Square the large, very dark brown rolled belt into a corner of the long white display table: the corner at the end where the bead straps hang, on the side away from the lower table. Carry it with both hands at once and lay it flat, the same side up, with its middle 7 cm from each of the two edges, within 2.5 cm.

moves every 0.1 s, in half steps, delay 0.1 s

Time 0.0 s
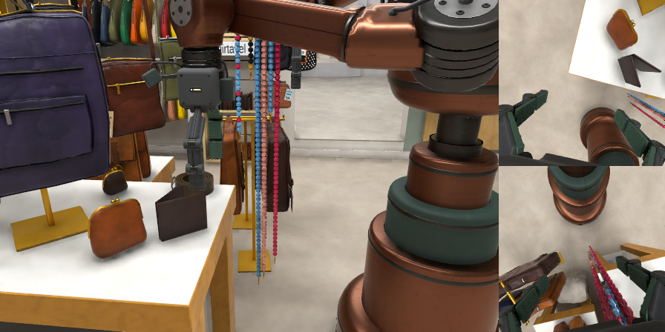C521 R535547521500600500487500401138e564492602 L482566402500600500512500599138e563510366

hold
R500506500e493488504 L500506500
R500522500e483478510 L500522500e499526503
R500540500e475478512 L500540500e500548504
R500550500e473490513 L501554502e500562504
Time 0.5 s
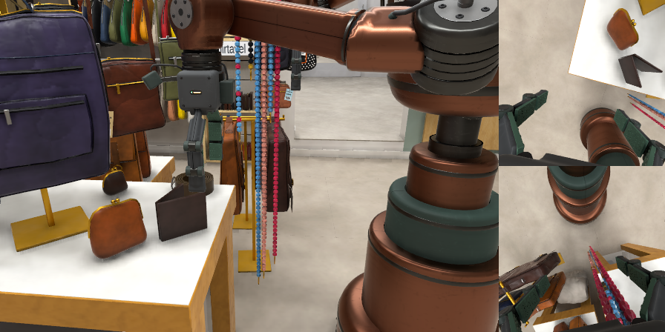C521 R535550521500600500487500401138e561490603 L482569402500600500512500599138e563513367

R500548500e474500511 L500550500e499564503
R500534500e479496508 L500534500e498550501
Re485486506
hold
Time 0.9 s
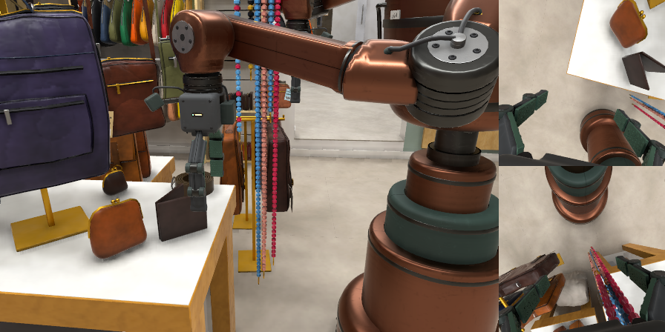C521 R535557521500600500487500401138e557489605 L482577402500600500513500599138e563522367

hold
hold
hold
hold
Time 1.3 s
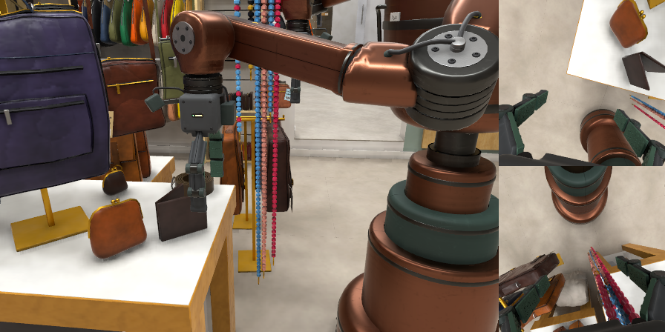C521 R535557521500600500487500401138e557488605 L482576402500600500513500599138e563522367

R517512520494494506500 L493502523502506503488
R531526542486488513500 L482506548504512507477
R539552570477492520500 L468510584507518512500
R530570587468504525500 L461512604506522515469
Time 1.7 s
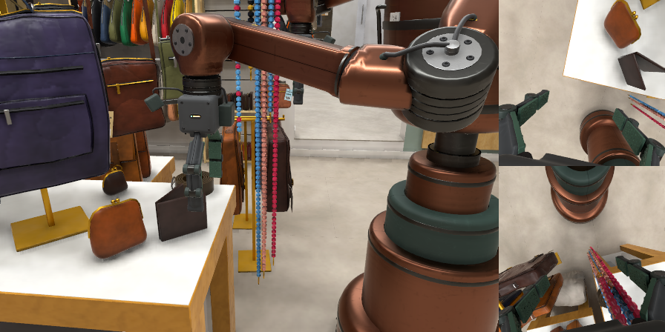C521 R538561526494600494492493401138e566489614 L479577408497600502518498598127e562523370

R501586590462528522500 L456516616506524515500
R472590583457552514500 L455518617503524512473
R438590569454570501500 L455516617501522513500
R417588556453582490500 L456518618500522512479
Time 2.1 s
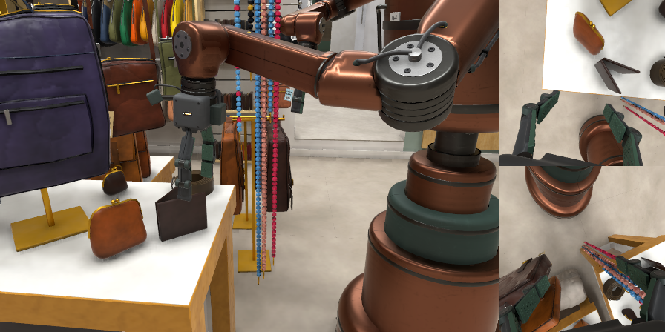C521 R536575540482595474471470409138e591492630 L471580428490599505531498595092e555526380

R400582540450586483500 L458518619498524513500
R392576526449586476500 L458520619496526514482
R383568510447584473500 L460520618496526516500
R377564495447580468500 L461522620497528518500
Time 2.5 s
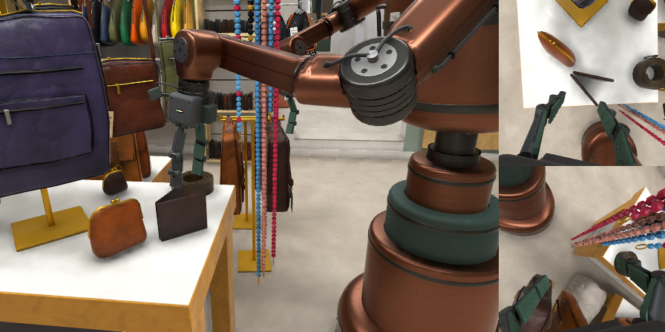C521 R519589545477588458429456446138e596503627 L464584448484599505545503589068e548527393

R374558479444576468500 L466524620499528519500
R372554463443572466500 L468528620502528520500
R376548450444570468500 L475532619505526516500
R376542438446568471500 L477536620508524514500
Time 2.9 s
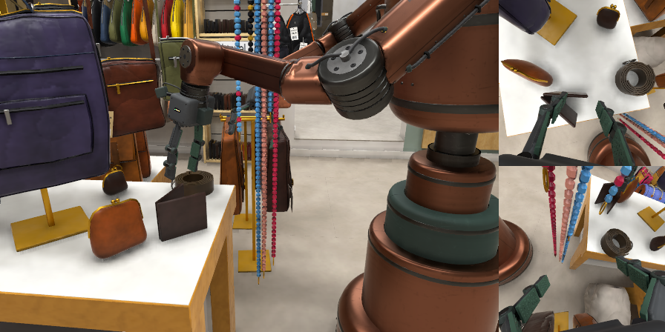C521 R498598541473577441407464495138e590520614 L458588468475597508558508581068e544528406

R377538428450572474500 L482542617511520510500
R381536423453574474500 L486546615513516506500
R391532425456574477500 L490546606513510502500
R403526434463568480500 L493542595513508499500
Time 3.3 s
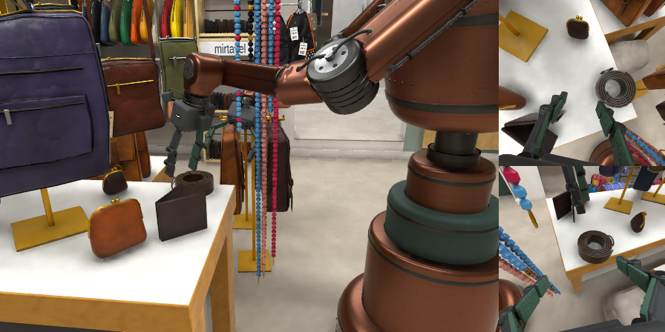C521 R478605530459564435410484541138e583533597 L455596488473595517566506575068e542528420

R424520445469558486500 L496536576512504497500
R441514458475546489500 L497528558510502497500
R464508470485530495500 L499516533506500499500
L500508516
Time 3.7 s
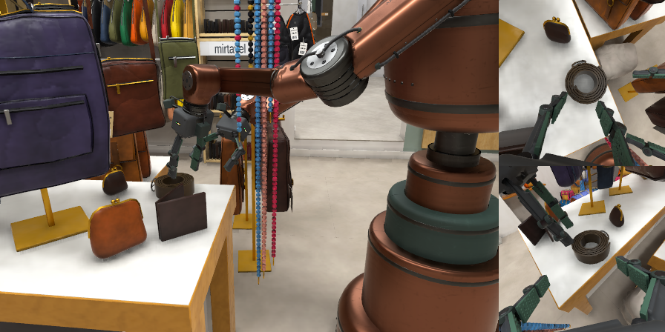C521 R467608522446558439425500566138e581538586 L454601499475594522568500574068e541527430

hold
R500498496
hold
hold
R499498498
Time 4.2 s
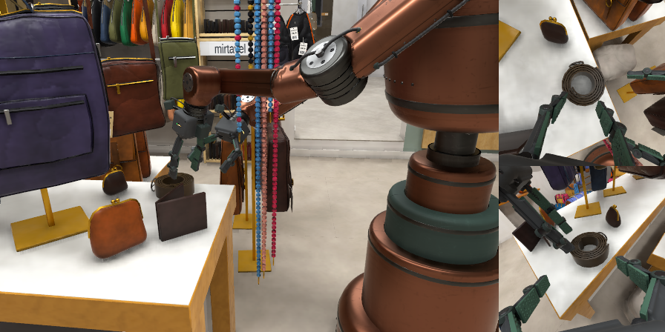C521 R467608522445558440426500568138e581538585 L454601500475594523567500574068e541527430

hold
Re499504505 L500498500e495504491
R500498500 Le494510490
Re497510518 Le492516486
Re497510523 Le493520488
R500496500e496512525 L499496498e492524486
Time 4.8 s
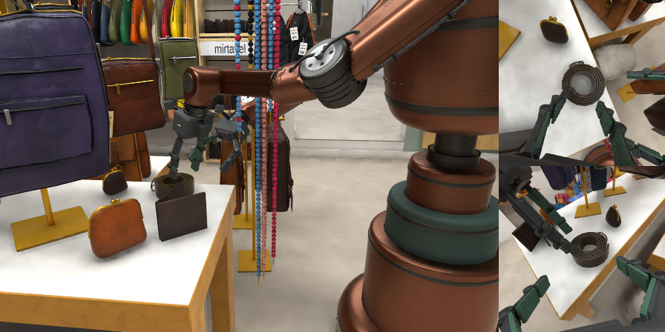C521 R466608522445558440426499568138e580540588 L454601500475594523567500574068e540529429

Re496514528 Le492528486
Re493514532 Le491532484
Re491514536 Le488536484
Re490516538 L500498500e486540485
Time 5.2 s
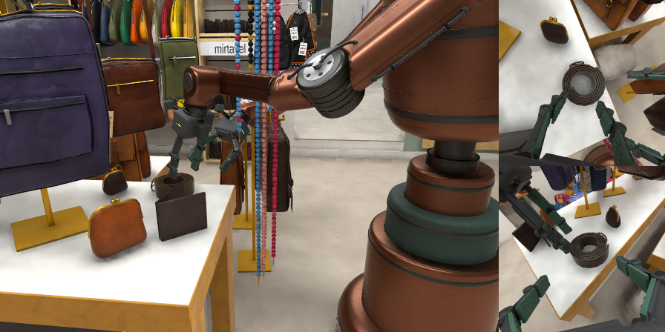C521 R467608521445558440426499568138e579542593 L454601500475594523567500574068e539535426

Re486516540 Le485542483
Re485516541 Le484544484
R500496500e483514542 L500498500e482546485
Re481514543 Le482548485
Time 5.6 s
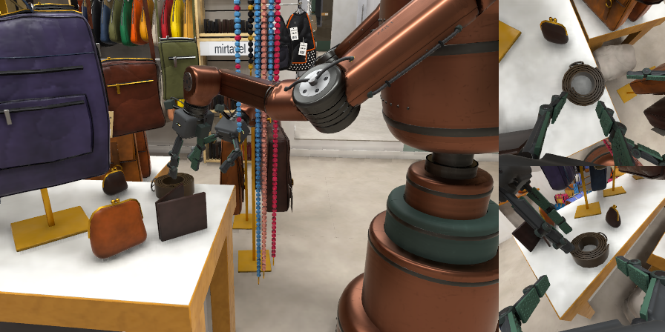C521 R466608522444558440427499568138e577544600 L454601500474594523567500574068e536542423

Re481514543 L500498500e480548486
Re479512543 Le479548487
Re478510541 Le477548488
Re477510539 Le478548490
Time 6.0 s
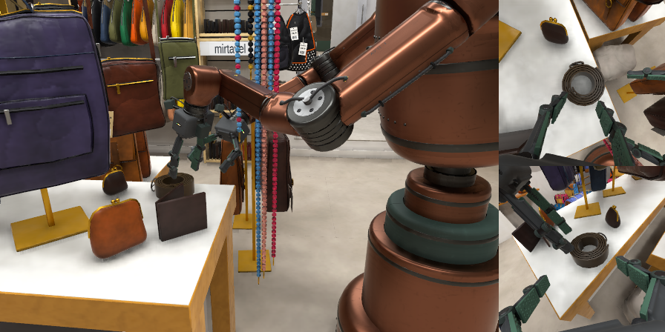C521 R466608522444558440427499568138e573546607 L454601500474594523567500574068e533550421

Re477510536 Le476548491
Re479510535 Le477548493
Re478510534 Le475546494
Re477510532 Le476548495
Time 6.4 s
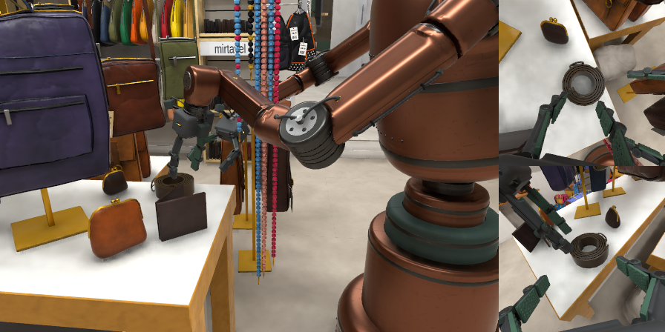C521 R466608522444558440427499568138e569548613 L454601500474594523567500574068e529559419

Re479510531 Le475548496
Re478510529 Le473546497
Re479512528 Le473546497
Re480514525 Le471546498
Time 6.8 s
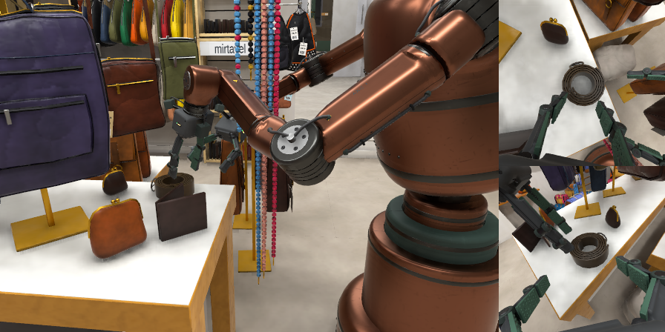C521 R466608522444558440427499568138e565549618 L454601500474594523567500574068e525567418

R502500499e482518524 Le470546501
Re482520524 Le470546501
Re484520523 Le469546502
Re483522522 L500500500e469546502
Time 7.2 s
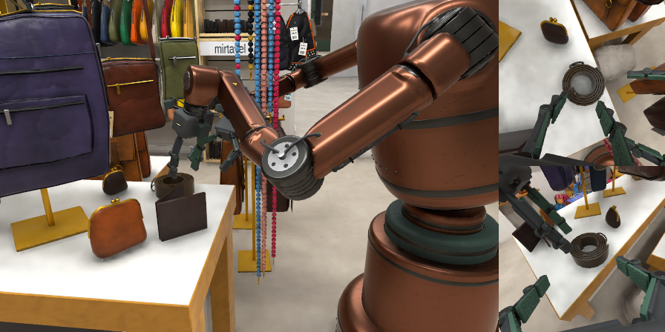C521 R467608522444558440426499568138e562552623 L454601500474594523567500574068e520575418

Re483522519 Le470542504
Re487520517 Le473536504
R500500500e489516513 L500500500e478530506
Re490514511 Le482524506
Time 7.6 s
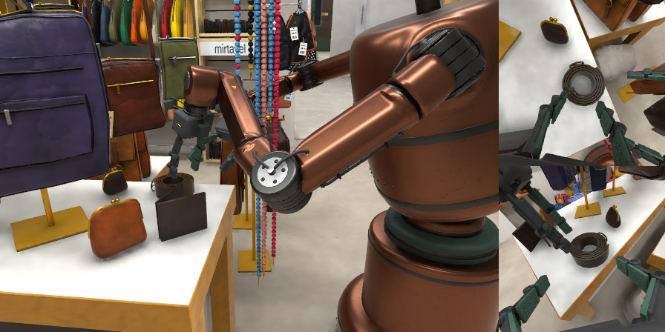C521 R467608522445558440426499568138e560556626 L454601500474594523567500574068e515581419

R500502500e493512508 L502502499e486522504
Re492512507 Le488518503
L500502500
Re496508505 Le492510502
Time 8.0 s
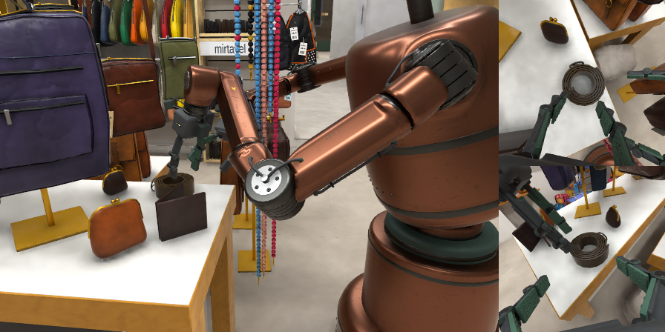C521 R467608522445558440426499568138e559557627 L454601500474594523567500574068e513584420

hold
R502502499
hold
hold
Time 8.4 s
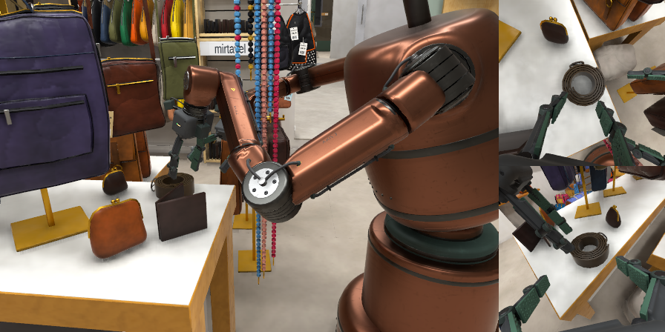C521 R467608521445558440426499568138e558558627 L454601500475594523567500574068e512585420

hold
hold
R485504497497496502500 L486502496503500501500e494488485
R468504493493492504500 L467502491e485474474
